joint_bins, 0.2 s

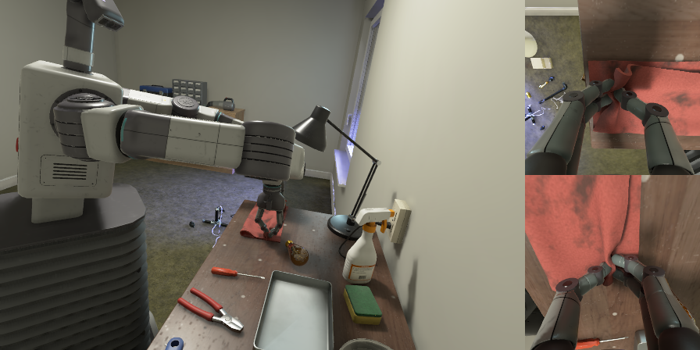R joints 103 46 -114 91 -92 68 -89, 564 -226 785, 4 -3 -100, 70 -71 5, 0, tips 0 -10 146, 12 7 148, -12 6 148. L joints 95 -9 -115 27 -69 66 -104, 710 -73 799, 11 -9 -99, -74 -67 -2, 0, tips 0 9 146, 12 -5 147, -12 -6 147. Torso joints 205. Camera 49 -885 1297, 54 77 -35, 83 -54 9

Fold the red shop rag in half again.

128 128 128 128 128 128 128 0 128 134 123 128 123 124 128 122 124 128 128 128 128 128 128 128 0 128 128 128 128 128 128 128 128 128 128
